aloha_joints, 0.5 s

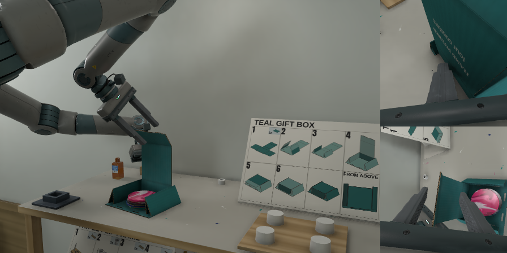R joints 115 -4 -120 112 -110 83 25, 598 31 238, 65 -24 -73, -76 -15 -63, 68. L joints 58 27 -67 69 105 -71 104, 660 51 42, -16 -69 -71, -97 23 0, 0. Torso joints 748. Base. Camera -81 -884 421, 68 72 -15, 73 -69 -1
[1.018, 0.471, -1.172, 1.202, 1.828, -1.232, 1.823, 0.00, 2.002, -0.071, -2.101, 1.959, -1.924, 1.441, 0.442, 0.53, 0.748, 0.000, 0.000, 0.000]

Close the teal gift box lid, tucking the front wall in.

[1.018, 0.472, -1.172, 1.204, 1.828, -1.232, 1.824, 0.00, 1.989, -0.039, -2.040, 1.668, -1.700, 1.384, 0.019, 0.53, 0.748, 0.000, 0.000, 0.000]
